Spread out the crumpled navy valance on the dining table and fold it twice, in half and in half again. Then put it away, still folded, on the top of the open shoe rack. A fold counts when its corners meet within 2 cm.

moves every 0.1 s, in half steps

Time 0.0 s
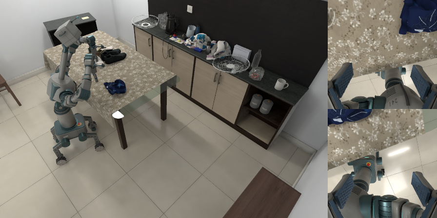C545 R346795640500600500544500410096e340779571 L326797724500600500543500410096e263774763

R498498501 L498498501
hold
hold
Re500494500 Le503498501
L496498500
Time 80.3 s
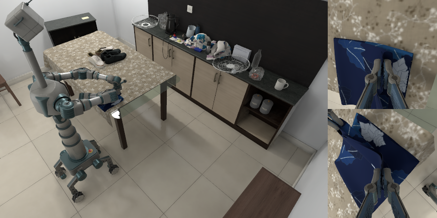C545 R353851619547575546495555417002e396783568 L388849654488594533568532434002e315786647

R508518488515526520500e512532473 L508516488510500502500
R507516491516526517500 L506514489512500502500
R503518492516526517500 L502512490512500502500
R501518493516526517500e503520488 L501512493510500502500
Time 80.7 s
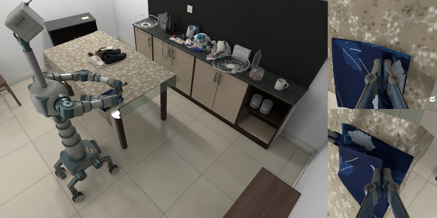C545 R354855618546576546471562427002e398790562 L389853651486591540568538437002e319787642

R501518493513526516500e500506496 L501514493508500503500
R502516495513526516500e501512491 L500514496510500504500
R499518494514528518500e503526481 L500514496510502502500
R499518494514526518500 L499514494510502502500
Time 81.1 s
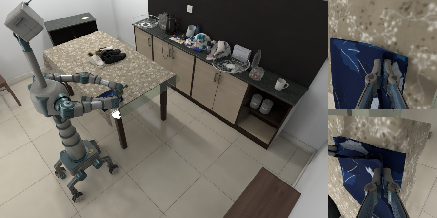C545 R355859617546577545450564442002e398793560 L390857650483588545566544439002e321789637

R500510496508516509500
L498498501
R497498497500500500500
R495498498
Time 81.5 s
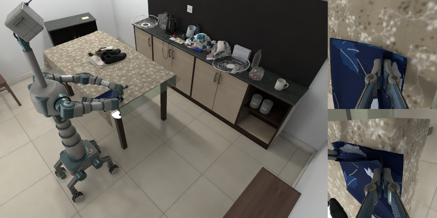C545 R356860617546576546446565446002e398796559 L390858650483587547566545440002e322790635

hold
hold
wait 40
R489470505493490494500e499456529 L491472508492500497500
R483442512486478487500e497426545 L484446518482500493500
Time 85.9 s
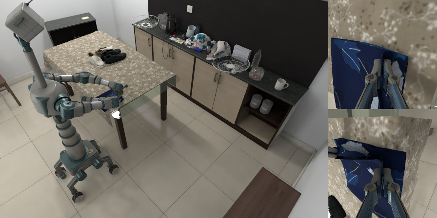C545 R355856617546576547451565442002e398793561 L390854651484589544567542438002e321789637

R481428517481474482500e492424543 L478434525477498492500
R478428520483474481500e487436536 L476434525477498492500
R473428524486474482500e483440536 L472432527479500492500
R471428530486474482500 L470430532479500492500
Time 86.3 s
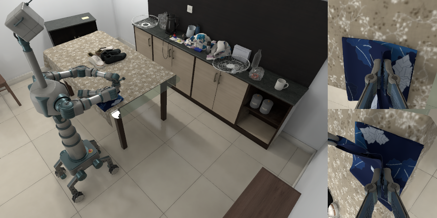C545 R350842622547575547472562427002e395778570 L385841657490595529569527433002e312783651

R466426536484474483500 L464430537478500494500
R462426542484476483500 L459428541478500494500
R454428546486476482500 L454430546480500493500
R449430550488474481500 L450434552480500493500
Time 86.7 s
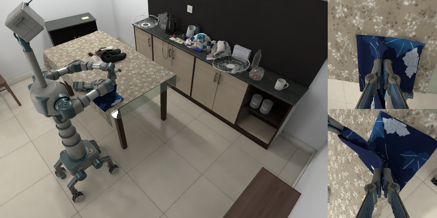C545 R341826632548574547495555417002e387765578 L376827666495599515570514430002e300777663

R444438557488474481500 L444440558480500493500
R439448561486474482500 L439450561480500493500
R435466562487476484500 L434468565482500494500
R433488563489478485500 L434490565488500497500
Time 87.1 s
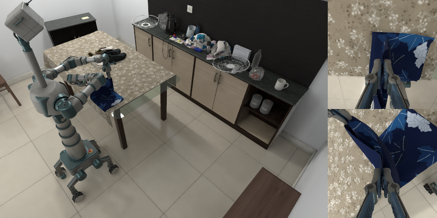C545 R328818645549573547517545412002e373756587 L363819680500600501570501429002e286774671

R440516558491480489500e435526530 L440516558
R451538547492482491500e443542524 L451538547e461526510
R469566529 L467562529
R484580513 L482578514
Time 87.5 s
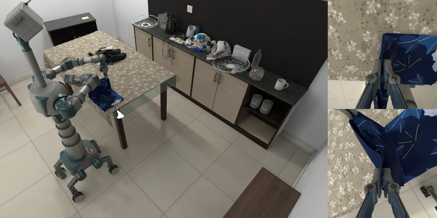C545 R318829655549573547528539412002e359763593 L354830690500600499570500429002e276779674

R497550503 L495546504
R500518496
Re502512499
L500496496
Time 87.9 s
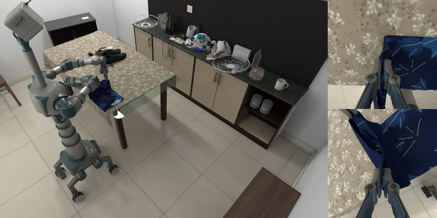C545 R318833655548573548528539412002e358767593 L353834690500600500570500429002e275782674

hold
hold
hold
hold
R521508474505510507500 L521504474507500501500
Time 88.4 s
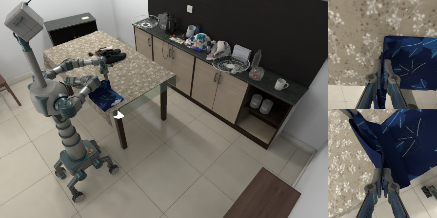C545 R318833655548573548528539412002e358768593 L353834690500600500570500429002e275782674

R545520453513520514500 L543514453512500503500
R556524443516524517500 L556520442515500505500
R556524443514526518500 L554520442515500505500
R551526446514528518500 L548520445518500506500
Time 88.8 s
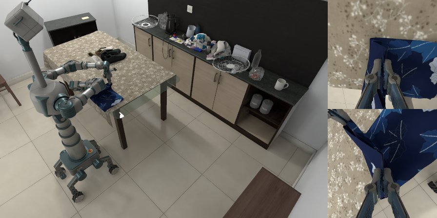C545 R329839645547574548508550414002e371772588 L364839680496599510570510429002e286784669

R548528449514528518500 L546522450518500506500
R543530453514526518500 L544524451518500506500
R541530454514526518500 L542524452520500507500
R541530454516526517500 L541524452520500507500
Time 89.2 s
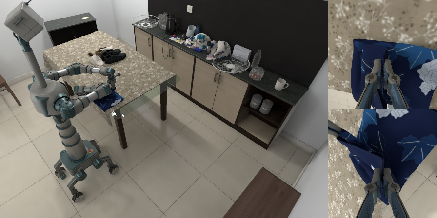C545 R339845635547575547484559421002e382778581 L373845669491597523570523432002e299785662

R542530456516526517500e546542454 L541526454520500507500
R540534457514528518500 L540528455520502507500
R540534457514528518500 L538528456519502505500
R538532458513524516500 L537526458519500505500
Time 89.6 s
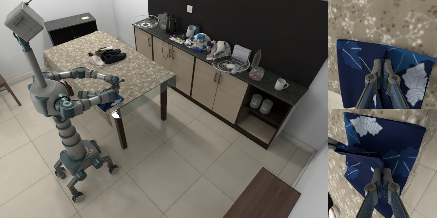C545 R348853626546576546461564434002e391787571 L382851660486592536568536436002e311788650

R537532458513522514500 L537524458519500505500
R536528461509520511500 L537522458515502505500
R533520464508514509500 L534518462512502502500
R518510477504508505500 L520508476
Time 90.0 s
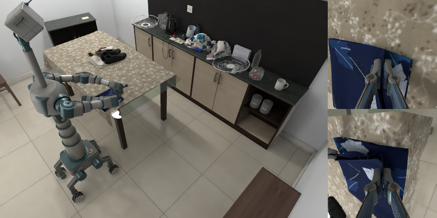C545 R356859618546576546447565445002e398792561 L390857651483587546566545440002e322790635

hold
hold
L495496504500500500500
hold
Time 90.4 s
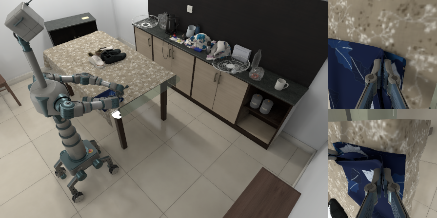C545 R357860617546576545446565446002e399793560 L391858650483587547566545440002e323790633

hold
L496496500500500500529
hold
L496496502
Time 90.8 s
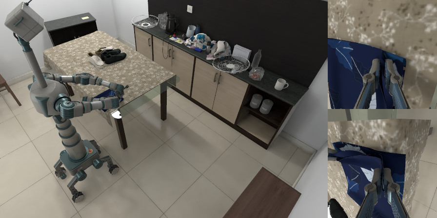C545 R357860617546577545446564446002e399793560 L391857650483587547566545440014e323790633

hold
hold
hold
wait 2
L497496497
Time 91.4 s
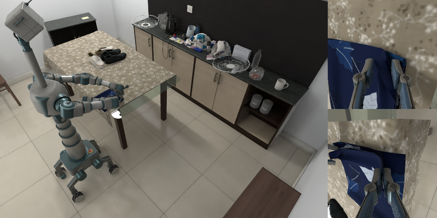C545 R357860617546577545446564446002e399793560 L391857650483587547566545440031e323790633

L506490489499500498500
L515484479497500497500
L516478471492500497500
L515474470489500494500
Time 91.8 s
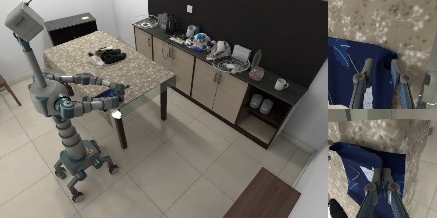C545 R357860617546577545446564446002e399793560 L395854646485589543567542439031e325789631

L512468471482502488500
L508462473476502484500
L496458480475502482500e468500553
L485458485474502481500
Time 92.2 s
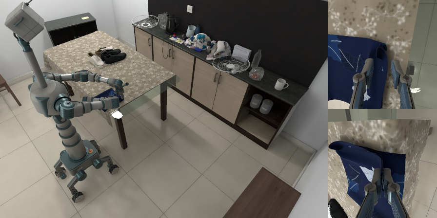C545 R357860617546577545446564446002e399793560 L396847640496596528570523432031e321787639

L479458487476502480500
L480458489479502481500
L486472493484502487500
hold
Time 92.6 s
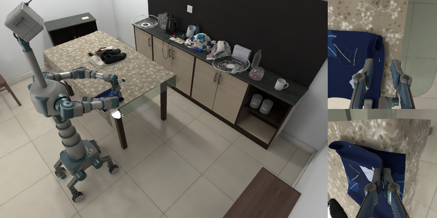C545 R356860617546577545446564446002e399793560 L393840639508598516570506429031e311787650

hold
hold
hold
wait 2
L496498500
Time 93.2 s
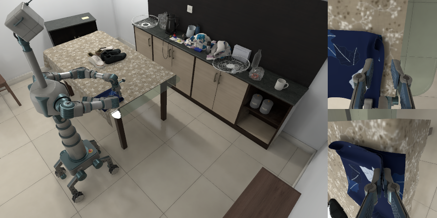C545 R356860617546577545446564446002e399793560 L393840639507599515570506429031e311787651

hold
hold
hold
L496524532493500503469
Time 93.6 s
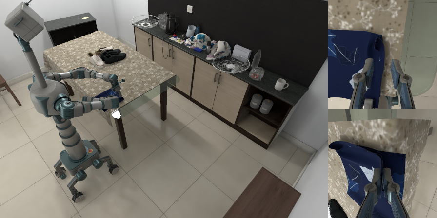C545 R356860617546577545446564446002e399793560 L393841639507599515570505429031e311788651

L495554561484500509500
L496566562480498509500
L499562544483500507500
L504550520491500504500
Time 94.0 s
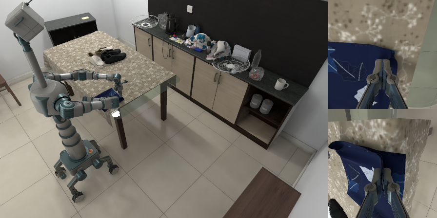C545 R356860617546577545446564446002e399793560 L393855651500600502570501429000e312791648

L511536500494500502500
L516524487
L516516480
L513512484
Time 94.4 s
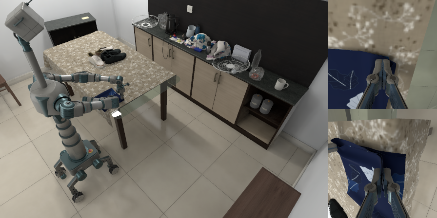C545 R356860617546577545446564446002e399793560 L396861649499600500570500429000e317792641

L506512489
L501508493
hold
L493476499
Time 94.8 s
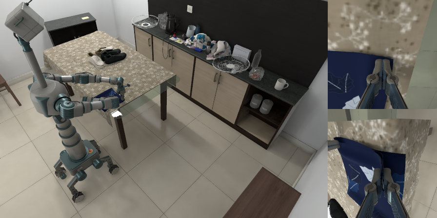C545 R356860617546577545446564446002e399793560 L397862647499600500570501429000e319793638

L487448499499500498500
L472428501501500493500
L454420500505500487500e434496576
L440418502509500481500
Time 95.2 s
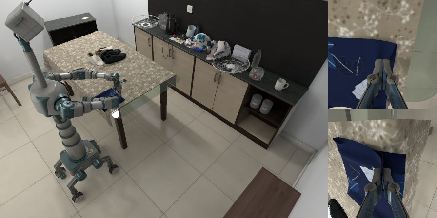C545 R357860617546577545446564446002e399793560 L391847648507600504570498429000e309791651

L437422501510500478500
L456450499505500485500
L482480499500500496500
hold
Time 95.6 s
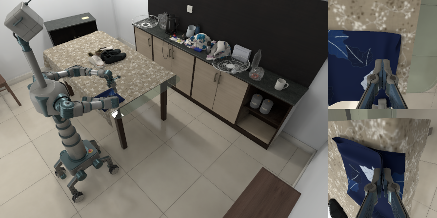C545 R356860617546577545446564446002e399793560 L383839648516598507570494429000e296790662

hold
hold
hold
L499496498
hold
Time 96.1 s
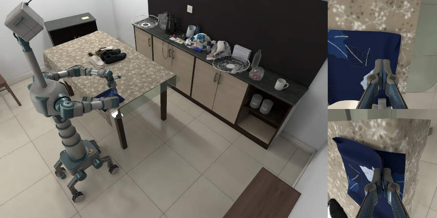C545 R356860617546577545446564446002e399793560 L384839648516598507570494429000e297790661

hold
L499496498
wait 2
R499498498500500500522 L499498498500500500540
L499498498500500500540
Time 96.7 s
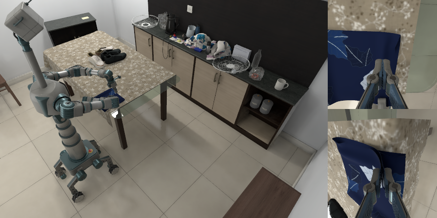C545 R356860617546577545446564446011e399793560 L384839648516599507570494429002e297790661

L497496499500500500540
L497496499500500500540
L497496499500500500540
L499498498500500500529
